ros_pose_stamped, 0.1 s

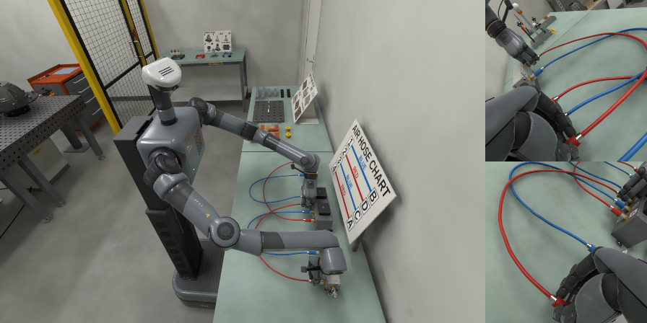R 616 -344 58, -3 -31 -95, -7 95 -31, 7, tips 18 34 123, 24 58 124, 6 56 124, -14 43 56. L 613 32 61, -2 0 -100, 5 100 0, 7, tips 17 -34 123, 24 -58 124, 6 -56 124, -14 -43 56. Base. Camera 458 -773 1012, -13 76 -64, 99 11 -8
right_pose: {position: {x: 0.6159, y: -0.3440, z: 0.0582}, orientation: {x: 0.034, y: -0.987, z: 0.157, w: 0.020}}
right_gripper: {position: 0.0070}
right_thumb: {thumb_x: 0.0177, thumb_y: 0.0336, thumb_z: 0.1228}
right_index: {index_x: 0.0245, index_y: 0.0579, index_z: 0.1241}
right_middle: {middle_x: 0.0056, middle_y: 0.0562, middle_z: 0.1236}
right_ring: {ring_x: -0.0135, ring_y: 0.0426, ring_z: 0.0561}
left_pose: {position: {x: 0.6128, y: 0.0320, z: 0.0607}, orientation: {x: -0.026, y: -1.000, z: 0.002, w: 0.010}}
left_gripper: {position: 0.0066}
left_thumb: {thumb_x: 0.0167, thumb_y: -0.0338, thumb_z: 0.1234}
left_index: {index_x: 0.0245, index_y: -0.0577, index_z: 0.1240}
left_middle: {middle_x: 0.0056, middle_y: -0.0561, middle_z: 0.1244}
left_ring: {ring_x: -0.0136, ring_y: -0.0432, ring_z: 0.0560}
base: {forward: 0.0000, left: 0.0000, turn_left: 0.000}

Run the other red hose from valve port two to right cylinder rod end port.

right_pose: {position: {x: 0.6176, y: -0.3443, z: 0.0569}, orientation: {x: 0.034, y: -0.987, z: 0.157, w: 0.020}}
right_gripper: {position: 0.0000}
right_thumb: {thumb_x: 0.0177, thumb_y: 0.0340, thumb_z: 0.1228}
right_ring: {ring_x: -0.0133, ring_y: 0.0422, ring_z: 0.0567}
left_pose: {position: {x: 0.6143, y: 0.0315, z: 0.0596}, orientation: {x: -0.027, y: -1.000, z: 0.002, w: 0.010}}
left_gripper: {position: 0.0000}
left_thumb: {thumb_x: 0.0167, thumb_y: -0.0343, thumb_z: 0.1234}
left_ring: {ring_x: -0.0134, ring_y: -0.0433, ring_z: 0.0561}
base: {forward: 0.0001, left: 0.0000, turn_left: 0.000}
